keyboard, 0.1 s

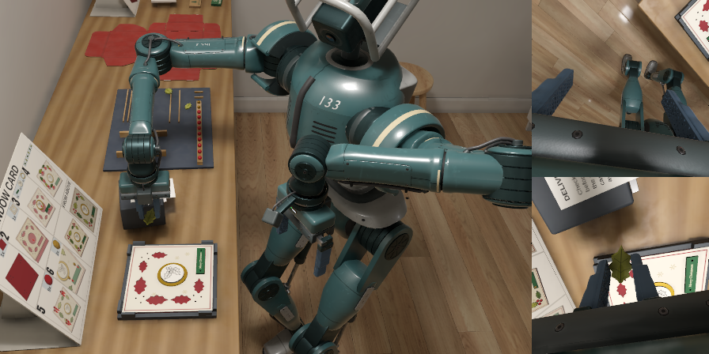R -243 977 996, 0 100 8, 99 -1 11, 27. L 95 774 710, 0 100 0, -54 0 84, 110. Base. Camera 1084, 3 65 76, 100 -4 0

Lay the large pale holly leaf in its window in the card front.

R> a1 f2 s30 k1 q2 x27
